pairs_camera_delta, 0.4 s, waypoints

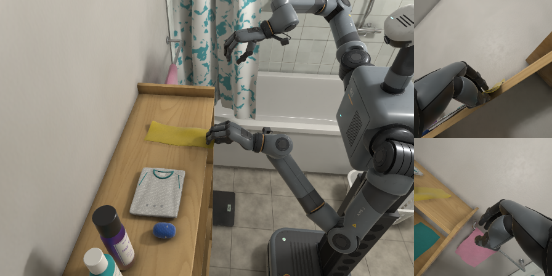R 101 -293 1115, -41 67 62, -91 -24 -35, 25, tips 17 26 124, 25 67 124, 6 68 124, -14 68 121. L 17 0 1005, -85 27 44, 50 65 57, 6, tips 17 -36 124, 25 -58 125, 6 -58 124, -14 -59 121. Camera 724, 0 -70 -71

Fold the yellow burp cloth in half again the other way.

R: position x=+0 y=+1 z=+0 rotation rx=-0.1 ry=-0.2 rz=+0.2 grip=+1 thumb thumb_x=+1 thumb_y=-1 thumb_z=+0 index index_x=+0 index_y=+0 index_z=+0 middle middle_x=+0 middle_y=+0 middle_z=+0 ring ring_x=+0 ring_y=+0 ring_z=+0 | L: position x=+2 y=-1 z=-4 rotation rx=+0.1 ry=+0.0 rz=+0.5 grip=-6 thumb thumb_x=+0 thumb_y=-10 thumb_z=+0 index index_x=-1 index_y=+9 index_z=+0 middle middle_x=+0 middle_y=+8 middle_z=+0 ring ring_x=+1 ring_y=+9 ring_z=+0
